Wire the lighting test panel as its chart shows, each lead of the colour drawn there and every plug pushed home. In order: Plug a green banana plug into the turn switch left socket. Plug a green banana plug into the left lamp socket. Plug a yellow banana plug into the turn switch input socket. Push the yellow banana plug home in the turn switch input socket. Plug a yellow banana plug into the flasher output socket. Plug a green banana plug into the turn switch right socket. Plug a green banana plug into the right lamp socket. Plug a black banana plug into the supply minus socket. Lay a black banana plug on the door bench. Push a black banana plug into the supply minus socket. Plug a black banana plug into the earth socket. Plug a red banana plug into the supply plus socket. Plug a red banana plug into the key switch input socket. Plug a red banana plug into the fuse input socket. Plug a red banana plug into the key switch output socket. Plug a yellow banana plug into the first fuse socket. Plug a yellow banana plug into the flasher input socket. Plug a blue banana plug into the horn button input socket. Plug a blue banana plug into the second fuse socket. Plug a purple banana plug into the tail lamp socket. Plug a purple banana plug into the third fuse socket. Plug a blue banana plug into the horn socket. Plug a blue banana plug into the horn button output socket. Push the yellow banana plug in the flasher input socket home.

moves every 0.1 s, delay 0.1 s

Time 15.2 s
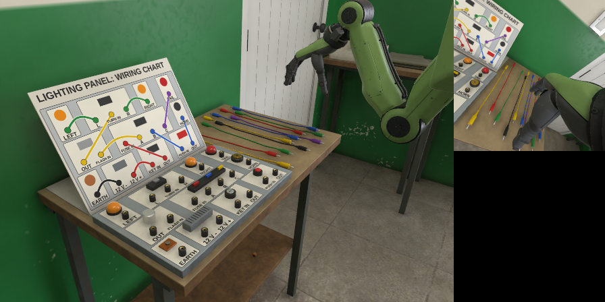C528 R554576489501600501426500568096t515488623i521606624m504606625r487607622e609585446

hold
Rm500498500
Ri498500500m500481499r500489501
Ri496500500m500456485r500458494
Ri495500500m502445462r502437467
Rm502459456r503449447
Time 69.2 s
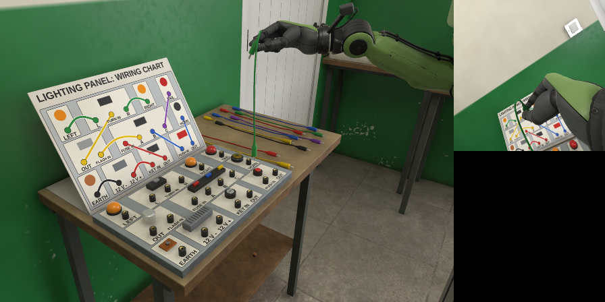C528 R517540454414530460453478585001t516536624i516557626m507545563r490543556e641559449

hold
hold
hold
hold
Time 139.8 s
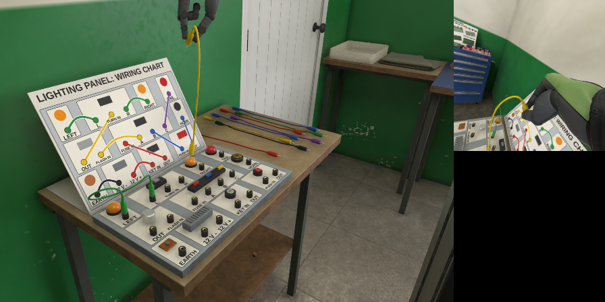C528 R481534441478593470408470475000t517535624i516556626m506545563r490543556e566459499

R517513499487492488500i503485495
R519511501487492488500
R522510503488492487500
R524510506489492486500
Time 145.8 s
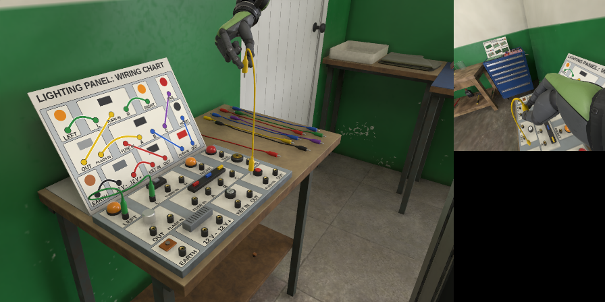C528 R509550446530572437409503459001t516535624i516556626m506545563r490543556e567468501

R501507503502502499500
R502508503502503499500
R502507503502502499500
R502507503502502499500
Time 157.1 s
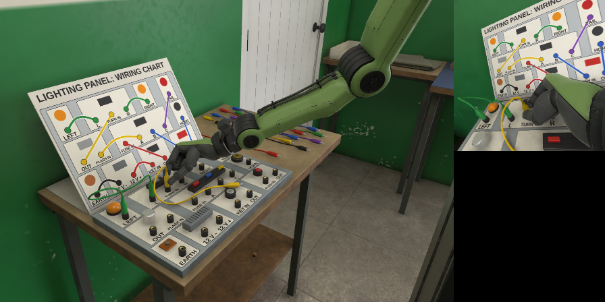C528 R464615430444564447431500572000t515536624i516556626m506545563r490543556e575552437

hold
Rt500514495i503484494
Rt501500500i500499500
Rt500499500i500501500
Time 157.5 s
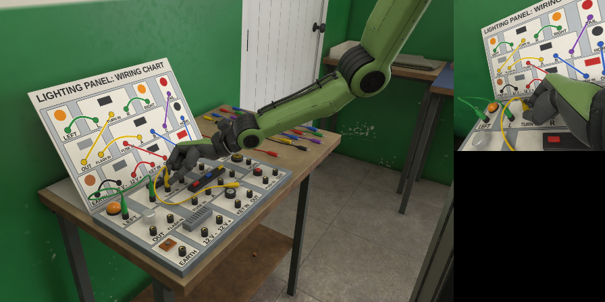C528 R464615430444564447431500572000t515536624i516557626m506545563r490543556e575552437

R502500500t500497500i499502500
Rt499497499i499503499
Rt500493500i499508499m500500502r500499502
Rt500495500i499507498m500497504r500499505
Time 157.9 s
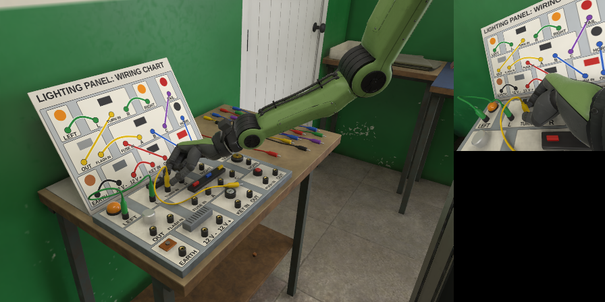C528 R465615430445564447431500572005t515533624i515561626m506545563r490543556e575552438

Ri500505499m500500505r500499505
Ri500501500m500500504r500499506
Ri500499500m500500507r500499505
Ri500498500m500500506r500499504
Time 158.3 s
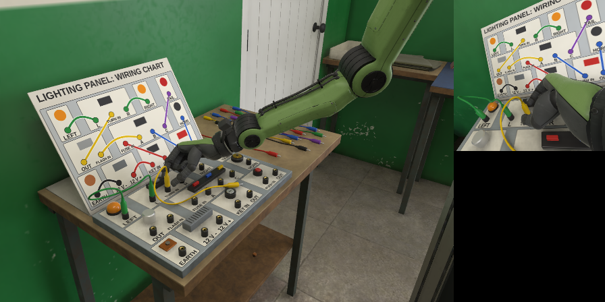C528 R465615430445564447431500572012t515528624i515567625m507544568r490541562e575552438

hold
Rr500500501
Rm500500501r500500501
hold
R500499500
R501496501500499502500
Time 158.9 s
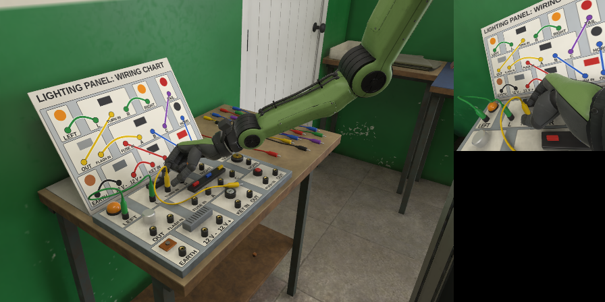C528 R465615430445564447431500572011t515528624i515566625m507543574r490540566e575552438

R502491504501499504500
R504485507501498506500
R507478508502496509500
R511472509502495511500
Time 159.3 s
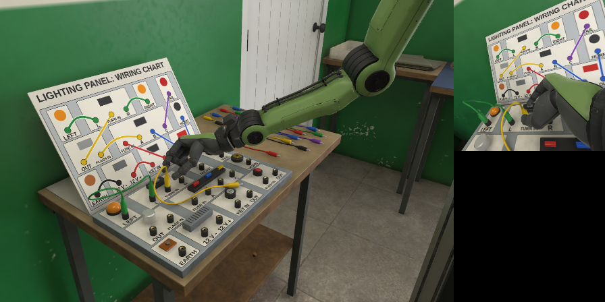C528 R466610432442561447429494571011t515528624i515566625m507543574r490540566e578552440

R512470511503496507500
R513473515505498499500
R514478518506501493500
R516483520507502489500
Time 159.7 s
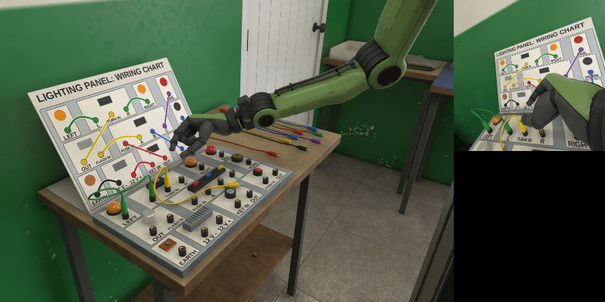C528 R471598437441562448427487567011t515528624i515566625m507543574r490540566e588551449

R519490521507504487500
R522496521508505486500
R524501521508506485500
R525504521508507484500
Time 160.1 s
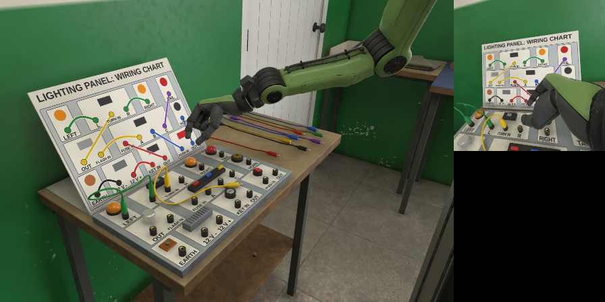C528 R480595447452577459429493570011t515528624i515566625m507543574r490540566e594546459

R526506522507508485500
R528507522507508485500
R528507522507508485500
R529506522507509485500
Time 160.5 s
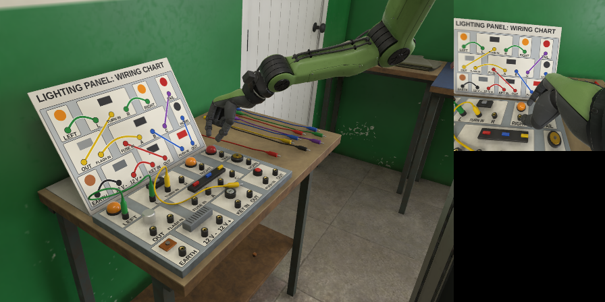C528 R492599457468590472437501578011t515528624i515566625m507543574r490540566e598542466

R529506521507510485500
R530505520507510485500
R531504519506511485500
R530504519506511486500
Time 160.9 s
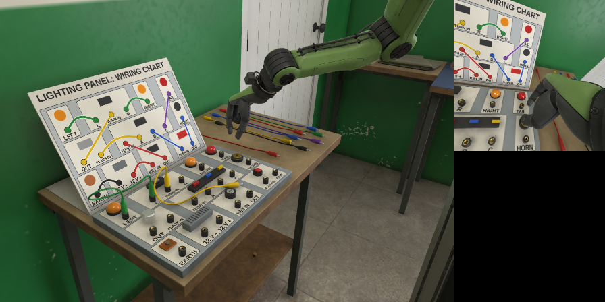C528 R506602467485598485450506586011t515528624i515566625m507543574r490540566e600540470

R530503519507511486500
R530502519507511486500
R530501517506511486500
R530501517506512486500
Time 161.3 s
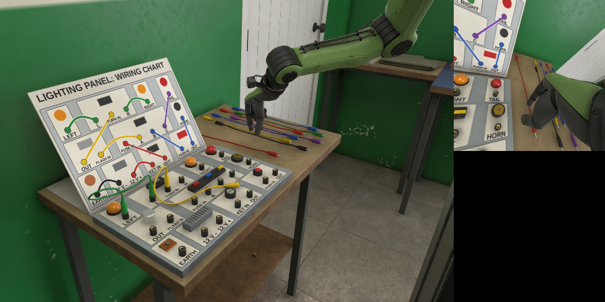C528 R520604476503600495466506594011t515528624i515566625m507543574r490540566e601538471

R531500517507512486500
R532499517507512487500
R533500516507512487500
R534500516507512487500
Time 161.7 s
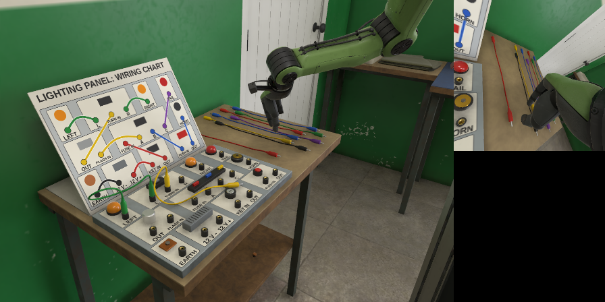C528 R534604483522597502484502599011t515528624i515566625m507543574r490540566e601538472

R533501514506512487500
R530501513506511488500
R526500511505510490500
R521500508504508492500
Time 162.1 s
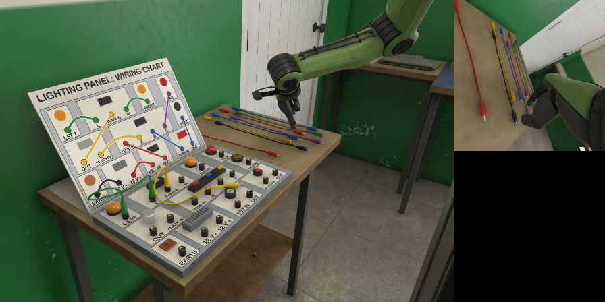C528 R549604490540591505501494600011t515528624i515566625m507543574r490540566e602538472

R515500506503506494500
R510500504502504496500
R505499502
hold
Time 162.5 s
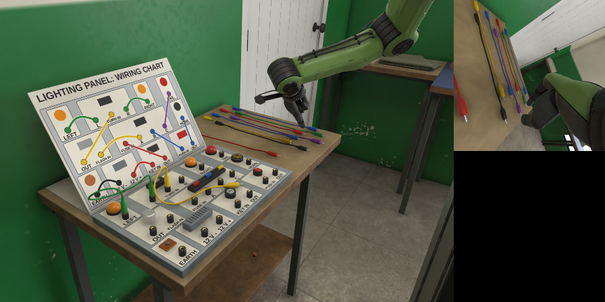C528 R555604492547588505508489599011t515528624i515566625m507543574r490540566e602538472

R501500500
hold
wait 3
B500500506
B500500518
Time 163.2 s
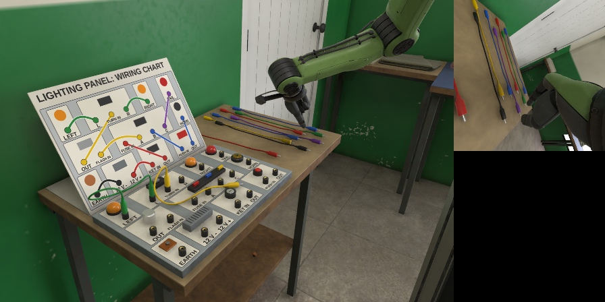C528 R556604492547588506508489599011t515528624i515566625m507543574r490540566e602538472

B500500532
R499499499 B500500545
R498499499 B500500556
B500500564
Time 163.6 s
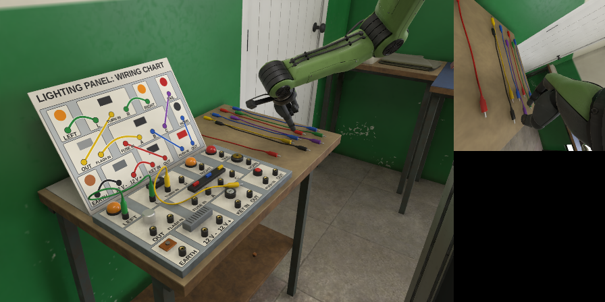C528 R544604485547588510498489599011t515528624i515566625m507543574r490540566e595538470

B500500570
B500500574
B500500577
B500500576
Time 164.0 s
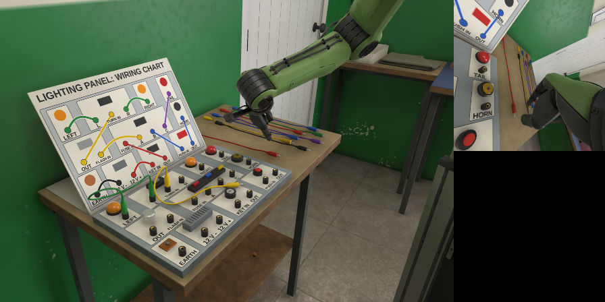C528 R524604467543588520477489597011t515528624i515566625m507543574r490540566e577538464

B500500573
B500500568
B500500561
B500500551
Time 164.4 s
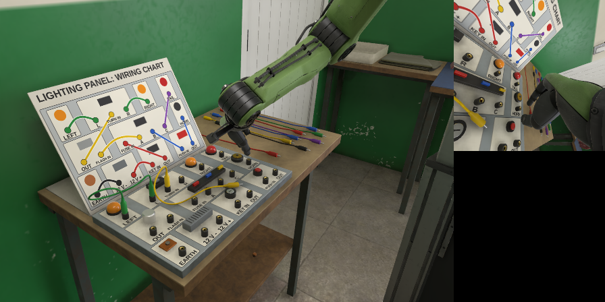C528 R508604445538588529457489590011t515528624i515566625m507543574r490540566e560538453

B500500540
B500500527
R501500501 B500500514
hold
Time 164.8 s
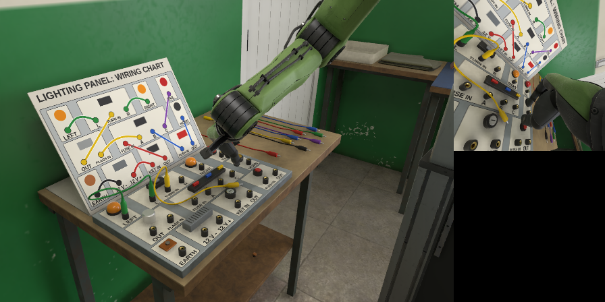C528 R501604432535588533448489584011t515528624i515566625m507543574r490540566e551538445

R501500501500500500500
hold
hold
hold
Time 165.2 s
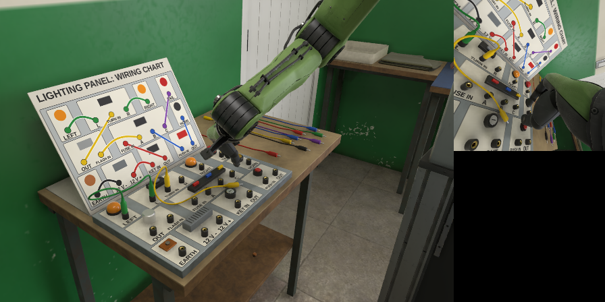C528 R502604433535588533447489584011t515528624i515566625m507543574r490540566e551538445

R500503500500501499500t500502500i500498500
R501506500500502497500t501506499i501494499r500500499
R501512499501503494500t500502500i500498500r500499500
R501517499501504492500t500506499i501494499r500500499
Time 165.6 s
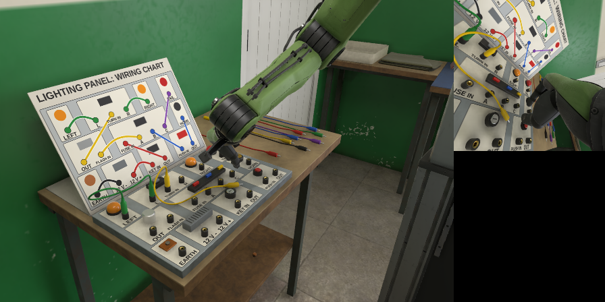C528 R502606433538586533449490585006t516531624i516562625m507543574r490540566e551538443

R500519500501504492500t501514496i502486495m500500497r500500497
R500518500501504492500t500501500i500498500m499500500r500501500
R500516500501504492500t500494502i499506502r500500501
R501514500500503494500t499491503m500500502r500500502
